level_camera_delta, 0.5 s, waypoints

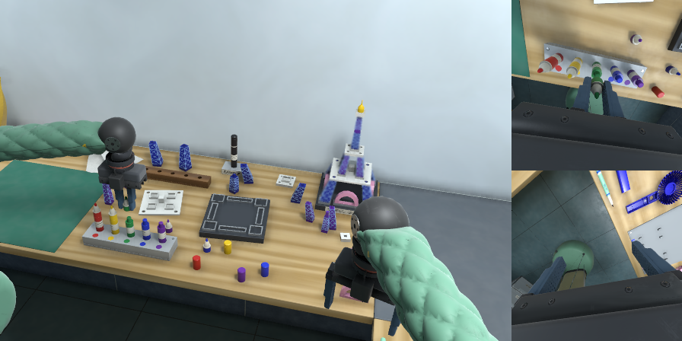R 209 718 624, 0 100 0, 88 0 -48, 110. L -315 830 1073, 0 100 0, 97 0 -23, 19. Base. Camera 1767, 2 55 83, 100 -3 0

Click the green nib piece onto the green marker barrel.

R500500500 L501510499500500500481 B500500500
